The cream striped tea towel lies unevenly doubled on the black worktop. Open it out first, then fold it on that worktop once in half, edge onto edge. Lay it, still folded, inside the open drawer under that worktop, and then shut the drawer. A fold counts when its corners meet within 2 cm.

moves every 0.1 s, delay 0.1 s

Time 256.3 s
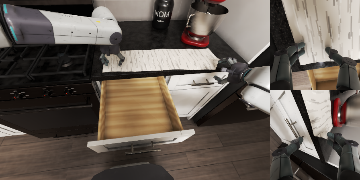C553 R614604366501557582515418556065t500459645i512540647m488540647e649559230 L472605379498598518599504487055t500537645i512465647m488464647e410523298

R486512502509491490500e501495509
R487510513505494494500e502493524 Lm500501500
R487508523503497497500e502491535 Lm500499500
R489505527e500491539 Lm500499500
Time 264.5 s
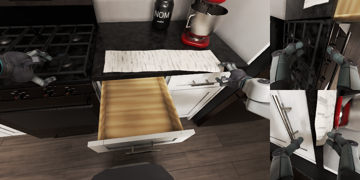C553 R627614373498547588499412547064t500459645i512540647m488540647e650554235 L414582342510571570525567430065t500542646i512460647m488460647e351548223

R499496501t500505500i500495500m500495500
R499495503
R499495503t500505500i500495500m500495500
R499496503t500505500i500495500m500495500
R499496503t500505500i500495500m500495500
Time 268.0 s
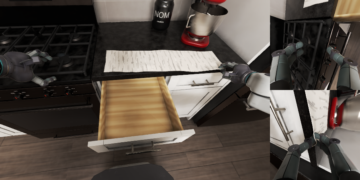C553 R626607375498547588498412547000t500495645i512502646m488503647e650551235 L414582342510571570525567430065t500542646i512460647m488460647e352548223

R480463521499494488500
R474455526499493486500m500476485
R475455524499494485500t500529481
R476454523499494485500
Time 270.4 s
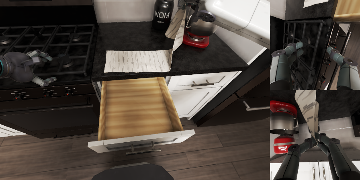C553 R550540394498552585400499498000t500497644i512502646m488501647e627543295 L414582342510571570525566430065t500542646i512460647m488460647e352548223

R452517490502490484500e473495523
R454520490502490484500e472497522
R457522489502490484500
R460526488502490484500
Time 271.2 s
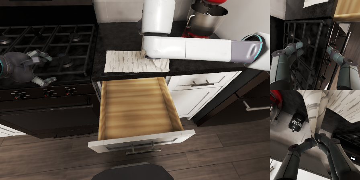C553 R512560385498548588416546472000t500497644i512502646m488501647e606543312 L414582342510571570525566430065t500542646i512460647m488460647e352548223

R468529490502491483500e471502513
R471528490501491484500e472502511
R473527490500491484500e473501509
R473527490500491484500e471501509
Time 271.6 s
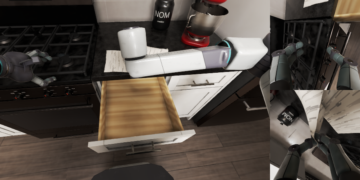C553 R497573381497547588435566463000t500497644i512502646m488500646e594543317 L414582342510571570525566430065t500542646i512460647m488460647e352548222

R474527490501491484500
R477523491500492486500
R481517492500493488500
R483515492499493489500
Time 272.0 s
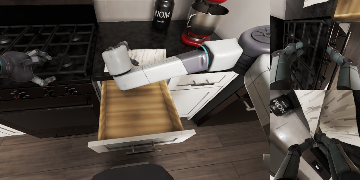C553 R485584377497547588457579457000t500497644i512502646m488500646e582543320 L414582342510571570525566430065t500542646i512460647m488460647e352548222

R485513492499494489500
R485512492499494490500
R484513492499494490500
R484512493499494490500
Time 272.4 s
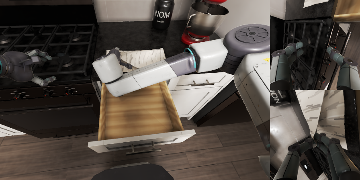C553 R478591374497548587475584452000t500497644i512502646m488500646e574543321 L414582342510571570525567430065t500542646i512460647m488460647e352548222

R485512492500494490500
R485511492500494490500
R487510493499495491500e481497499
R492506495499497494500
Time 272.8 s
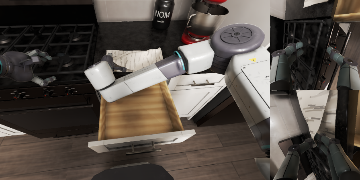C553 R471597371497549587492587451000t500497644i512502646m488500647e566544322 L414582342510571570525566430065t500542646i512460647m488460647e352548222

hold
hold
hold
hold
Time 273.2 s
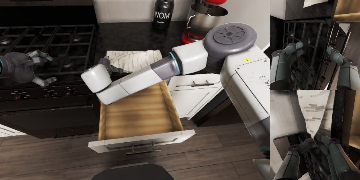C553 R468600371497550586498586450000t500497644i512502646m488500647e562543322 L414582342510571570525566430065t500542646i512460647m488460647e352548223

hold
hold
R502498499
hold
hold
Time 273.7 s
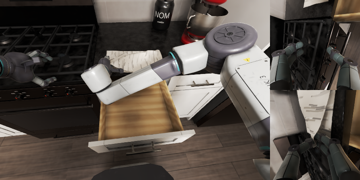C553 R469600371497550586498586450000t500497644i512502646m488500647e563543322 L414582342510571570525567430065t500542646i512460647m488460647e352548223

hold
R502499500t500523485i500481489m500480488
R503499501t500506494i500497495m500496495
R503499501t500486501i500515500m500515500
R503498501t500479502i500521501m500517500
R503498502t500476503i500521501m500523501
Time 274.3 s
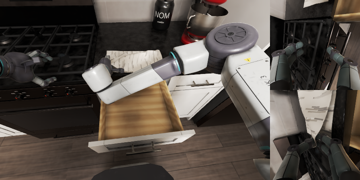C553 R469600371497550586498586450000t500496642i512506645m488504646e563543322 L414582342510571570525566430065t500542646i512460647m488460647e352548223

Rt500486501i500512500m500515500
R502499501t500496500i500504500m500507500
R501498498t500501500m500501500
R502496490i500499500
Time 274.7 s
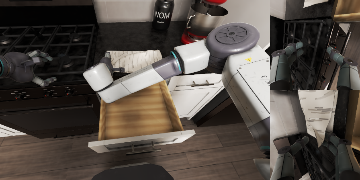C553 R470600372497550586498586450033t500474645i512524646m488524646e564543322 L414582342510571570525566430065t500542646i512460647m488460647e352548223

R503494481i500499500
R504494477
R504494477
R503494479
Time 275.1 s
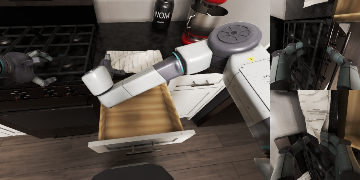C553 R470598366497550586498586450031t500476645i512523646m488523646e565543322 L414582342510571570525567430065t500542646i512460647m488460647e352548223

R503495482
R502497488
R502498495
hold
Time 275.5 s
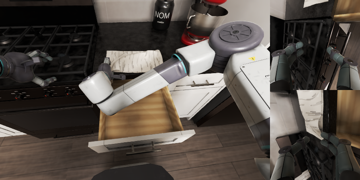C553 R471597359497550586498586450031t500476645i512523646m488523646e565542322 L414582342510571570525567430065t500542646i512460647m488460647e352548223

hold
R509496500499504507500t500497500i500503500m500503500
R517494500498508513500t500491500i500509500m500509500
R521493500498510515500t500486500i500514500m500514500
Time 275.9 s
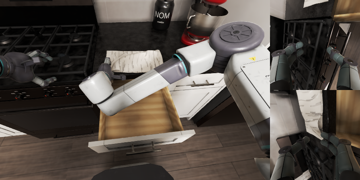C553 R473596358497551586494586449031t500475645i512524646m488524646e567543322 L414582342510571570525566430065t500542646i512460647m488460647e352548223

R521493500497511515500t500486500i500514500m500514500
R520493499497511516500e521507499
R520493499497510516500e522506498
R520493500497510516500
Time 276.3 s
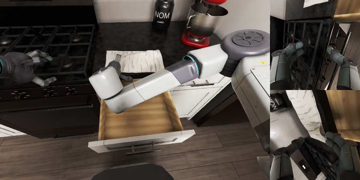C553 R481594358498554584466579449061t500460645i512538647m488538646e576546321 L414582342510571570525567430065t500542646i512460647m488460647e352548223

R521493500497510515500
R521493499498510515500
R521493500498511516500
R520494500497511516500
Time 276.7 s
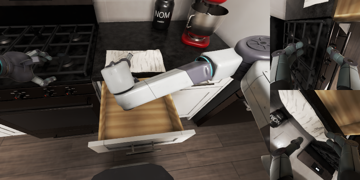C553 R490591358498557582442566453064t500459645i512540646m488540646e586550319 L414582342510571570525567430065t500542646i512460647m488460647e352548223

R520493500497510515500
R520493499497510515500
R521493499497510516500
R520494499497510515500e521505491
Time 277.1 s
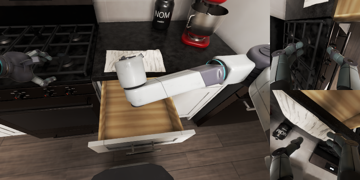C553 R498589359497560580421547461064t500459645i512540646m488540646e596554316 L414582342510571570525566430065t500542646i512460647m488460647e352548222

R520494499498510515500
R520494499498510515500
R521496499497510516500
R520496499497510516500
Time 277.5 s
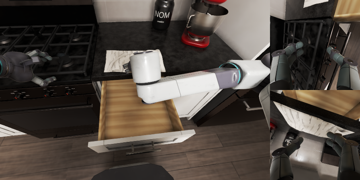C553 R506587359494562578407526473064t500459645i512540646m488540646e605557312 L414582342510571570525567430065t500542646i512460647m488460647e352548222

R520498499497510515500
R518499498498510515500
R518500498499511515500
R516501498500511515500
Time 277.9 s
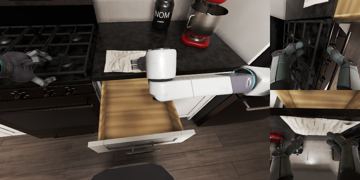C553 R514586358491564576401503486064t500459645i512540646m488540646e614561306 L414582342510571570525567430065t500542646i512460647m488460647e352548223

R515502498500512515500
R514503497500512515500e513506488
R514503497501511515500
R514504497501511515500
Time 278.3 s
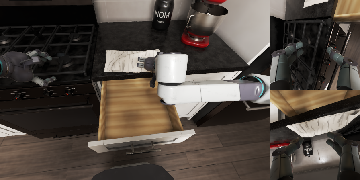C553 R520588358490562578402480504064t500459645i512540646m488540646e620564300 L414582342510571570525566430065t500542646i512460647m488460647e352548223

R513505497500511514500
R508503498500507509500
hold
Le501502503
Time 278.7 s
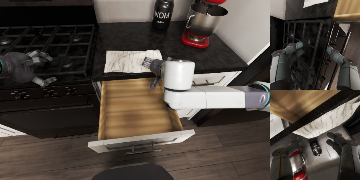C553 R525590357490560580409462517064t500459645i512540646m488540646e624567296 L414582342510571570525566430065t500542646i512460647m488460647e352548223

hold
hold
Le501500502
Re500496500 Le500504503
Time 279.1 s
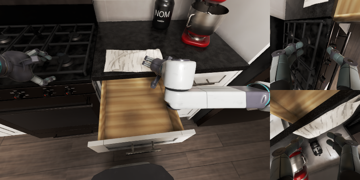C553 R525589357490560580409462518064t500459645i512540646m488540646e625567295 L414581342510571570525566430065t500542646i512460647m488460647e352548222

hold
hold
R501500499
Le501501502
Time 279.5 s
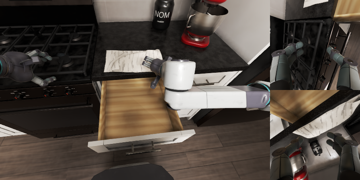C553 R525589357490560580409462517064t500459645i512540646m488540646e625566296 L414582342510571570525566429065t500542646i512460647m488460647e352549223

Le501502502
Le501502502
Le501501502
Le501501502
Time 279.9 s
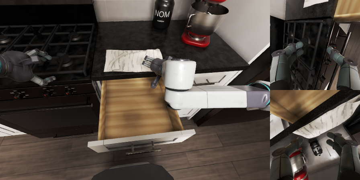C553 R525589357490560580409462517064t500459645i512540646m488540646e625566295 L414581342510571570525567430065t500542646i512460647m488460647e352550223

Le501502503
Le501502503
Re499500500 Le500510504
hold
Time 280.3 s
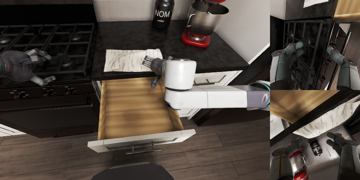C554 R525589357490560580409462517064t500459645i512540646m488540646e625566296 L414581341510571570525566429065t500542646i512460647m488460647e352550223

Le501512503
hold
Le501512503
hold
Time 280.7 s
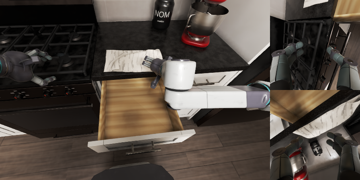C553 R525589357490560580409462517064t500459645i512540646m488540646e625566296 L414581342510571570525566429065t500542646i512460647m488460647e352553223

Le501512504
Le502516506
Le502519505
Le503520506
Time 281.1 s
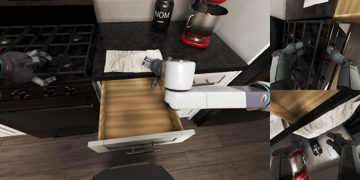C553 R525590357490560580409462517064t500459645i512540646m488540646e625567296 L414582342510571570525566429065t500542646i512460647m488460647e352557224

Le504526507
L501498499e506531509
Le509537511
Le512541512
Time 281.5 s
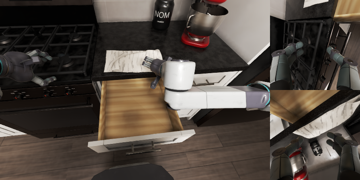C553 R525590357490560580409462517064t500459645i512540646m488540646e625567296 L414582342510571570525566429065t500542646i512460647m488460647e354567226

Le515543512
Le517542514
Le519540514
R502500499500501501500 L506502499501501502500e515528510
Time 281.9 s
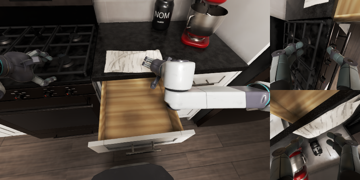C553 R525590357490560580409462517064t500459645i512540646m488540646e625567296 L414582342510570570525566430065t500542646i512460647m488460647e359584230

R504499498501502503500 L512503499503502503500e514522508
R505501498501503505500 L515504499504502503500e531543514
R505501498500504505500 L515504499505502503500e555566521
R504501499500504504500 L515504499504502503500e572569523
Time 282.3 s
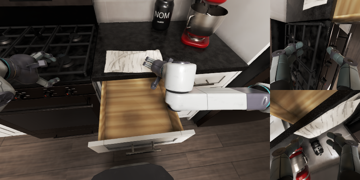C553 R526590357490559580411458520064t500459645i512540646m488540646e626567294 L418584342510568572521569431065t500542646i512460647m488460647e368599235

R504501499500503504500 L515506499503502503500e574556519
R504500498500503505500 L516506499504502503500e570542513
R506501497500505507500 L521508499506503504500e577536505
R507503497501507508500 L527511499507504505500e580530496
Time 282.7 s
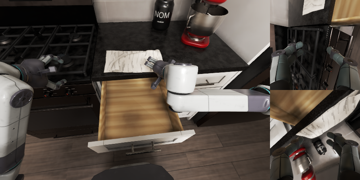C553 R528591357490558581416452524064t500459645i512540646m488540646e627568293 L424587342510565576516574435065t500542646i512460647m488460647e399624242

R508503497501507509500 L531512499508504506500e569521485
R510504497500508511500 L536515499510505508500e553515472
R511505497500510514500 L542518499511507509500e534510461
R512506496501511515500 L547520499510506507500
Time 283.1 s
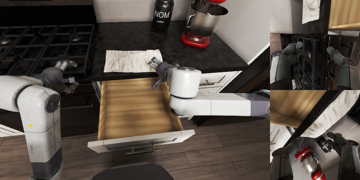C553 R531593356491557582426441533064t500459645i512540646m488540646e629570289 L437592342511556582505582443065t500541646i512460647m488460647e428634235

R512506496501512515500e506513486 L548521500508505505500
R511507497501512514500e503525484 L547520501505503503500
R510508497500512514500e502529483 L544518502
R509508496501511515500e500525483 L536514501
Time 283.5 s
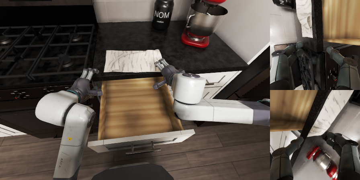C553 R537596355493554584448426543064t500459645i512540646m488540646e632576283 L458601343512548587493588453065t500541646i512460647m488460647e435636222

R506509495502511515500e501518486 L526511500
R503510495503511515500 L515506500
R501511495503510515500 L504501499
R500514495503510515500
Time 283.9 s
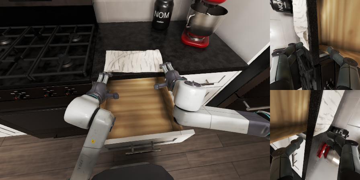C553 R540601354495551586474416548064t500459645i512540646m488540646e632584276 L470606344512547587493588453065t500541646i512460647m488460647e440636220

R500513495503510515500 L499498499
R499508496502507510500
hold
hold
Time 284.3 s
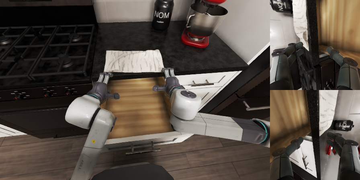C553 R540606352497547588498412547064t500459645i512540646m488540646e632588273 L470607344513547587493588453065t500541646i512460647m488460647e440636220

hold
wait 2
R498499499
hold
hold
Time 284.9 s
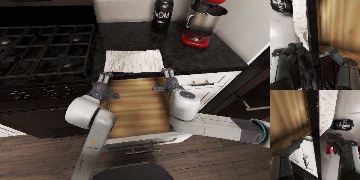C553 R540607352497547588498412547064t500459645i512540646m488540646e632589273 L470607344513547587493588453065t500541646i512460647m488460647e440636220

hold
R499499499 L499500499
R499500499
Re499495499 L499500499e499494496
Re499490497 Le498488493
Re499487495 Le496484491
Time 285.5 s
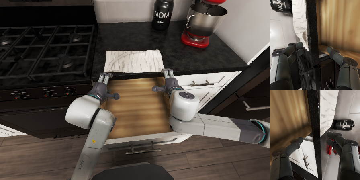C553 R540608353497547588498412547064t500459645i512540646m488540646e631589273 L470608344513547587493588453065t500541646i512460647m488460647e440636220

Re498487494 Le496483490
R499500499e498485493 Le496480489
Re497484493 Le496479489
Re497483493 Le496478489
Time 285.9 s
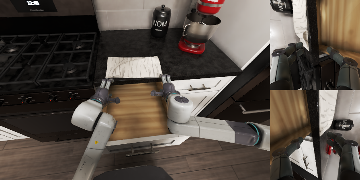C551 R539616357497547588498412547064t500459645i512540646m488540646e630591275 L470615349512547587493588453065t500541646i512460647m488460647e438636220

Re497484493 Le497478489
Re497483494 Le497477490
R500499499e497483494 Le498477491
Re496484494 Le499478492
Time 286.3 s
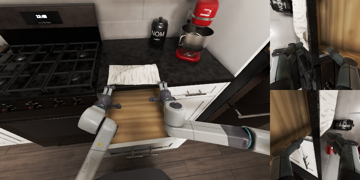C549 R538626363497547588498412547064t500459645i512540646m488540646e628594278 L469626354512547587493588453065t500541646i512460647m488460647e436637220

Re496486495 L500499499e499480493
R499498499e497488497 Le499483495
Re497490498 L499498499e499486496
Re498492498 Le500490497
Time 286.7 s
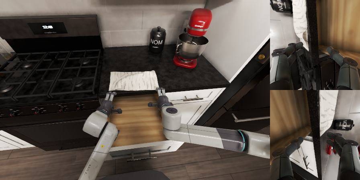C547 R538635367497547588498412547064t500459645i512540646m488540646e626597280 L468635358512547587493588453065t500541646i512460647m488460647e435637221

hold
hold
hold
hold
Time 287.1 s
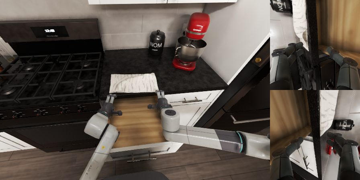C546 R538638368497547588498412547064t500459645i512540646m488540646e626598281 L468638360512547587493588453065t500541646i512460647m488460647e435637222

hold
hold
R497502513t500497500i500503500m500503500 L498504517t500503500i500496500m500497500
R494507527t500495500i500506500m500506500 L496509535t500505500i500495500m500495500
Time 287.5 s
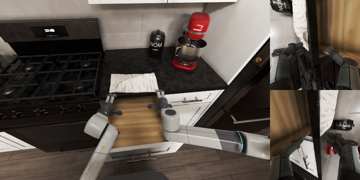C546 R538638369497547588498412547064t500459645i512540646m488540646e626598281 L468638360512547587493588453065t500542646i512460647m488460647e435637222

R493507531i500505500m500505500e485504513 L495508538
R495506527t500497500e487502512 L496504533
R497504519e490502509 L496501527501500500500
R497507511e492504506 L496503522i500499500
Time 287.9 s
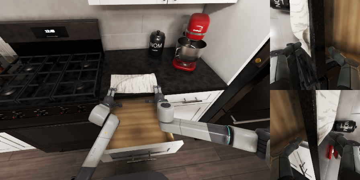C546 R536643382497547588498412547074t500454645i512545647m488545646e620600285 L467642376512547587494588453074t500546646i512455647m488455647e436637234

R498506507 L497505515
R499509504 L499510507
R499511501 L499513502
R499510500 L499512500
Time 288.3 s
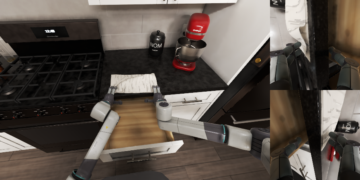C546 R535647385497547588498412547074t500454645i512545646m488545646e618602287 L466646382512547588493588454075t500547646i512455647m488455647e436637241

R499505499 L499507499
L499502498
R500500495 L500501491
R501500491i500498500 L501500484
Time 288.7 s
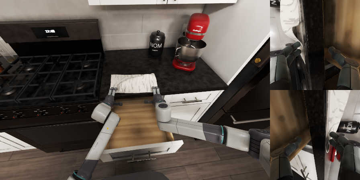C546 R535649385497547588498412547077t500454645i512547646m488547646e617603287 L466649382512546588494589454076t500547646i512453647m488453647e436637240

R501499488i500497500m500497500 L501499480i500502500
R501499487 L502499480i500503500m500503500
R501499488i500496500m500496500 L502499480i500504500m500504500
R501499489i500495500 L502499482
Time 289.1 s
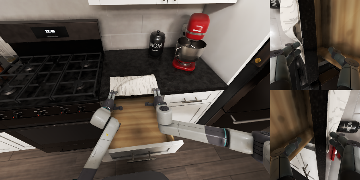C546 R536649381497547588498412547077t500454645i512548646m488548646e619603285 L467649374512546588494589454077t500546646i512452647m488452646e436638233

Rm500496501 L501499488i500504500m500504500
R500499497i500495501m500495501 L500498495i500505500
R499494499 L499494499m500504500
R499490499m500495500 L500490499m500504500
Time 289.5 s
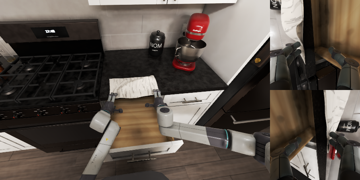C546 R536649379497547588498412547076t500454645i512546647m488546647e620603284 L467649371512547588493589454076t500546646i512454647m488454646e437638229

R499491499 L500492499i500502500m500502500
Ri500501499m500501499 Li500499500m500499500
Ri500502499m500503499 L499497499i500498500m500498500
Rm500503500
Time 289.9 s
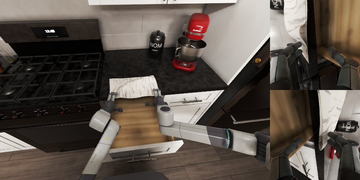C546 R536647379497547588498412547072t500453645i512543647m488543647e620602284 L467647370512547588493588454073t500547646i512456647m488456646e436638229

Ri500502500
Li500499500
hold
L499499500
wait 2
